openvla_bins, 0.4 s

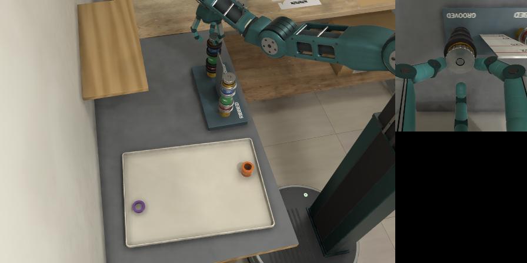R 41 -339 1321, -2 56 83, -31 79 -53, 45, tips 0 -32 153, 26 15 152, -26 15 153. Base. Camera 1124, 2 -56 -83

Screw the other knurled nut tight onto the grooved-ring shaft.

147 135 124 128 128 128 70 128 129 128 128 128 128 128 128 128 128 128 128
